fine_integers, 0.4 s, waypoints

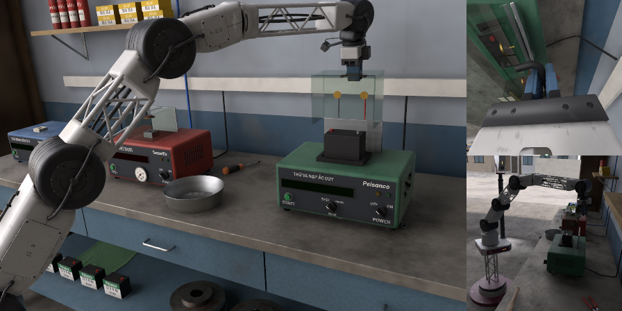R 1078 373 1262, 13 12 -99, 71 69 17, 10. Camera 400 -825 1466, 20 93 -32, 97 -24 -7
107774,37309,126248,11912,28191,2414,1000

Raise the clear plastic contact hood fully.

108470,37949,126112,11801,28507,1910,722
